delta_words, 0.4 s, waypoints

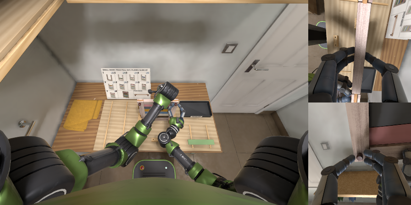R 142 719 384, 6 0 100, -100 0 6, 20, tips 0 -19 146, 12 18 146, -12 17 146. L 24 715 413, -20 98 0, 1 0 100, 16, tips 0 17 144, 12 -17 146, -12 -17 146. Base. Head 0 60. Camera 1042, 0 87 49, 100 0 0

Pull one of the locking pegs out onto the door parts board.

R down 1 close 12t500506500i500494500m500493500 L right 0 close 15t500484493i500513495m500513495 B500500500 E500500
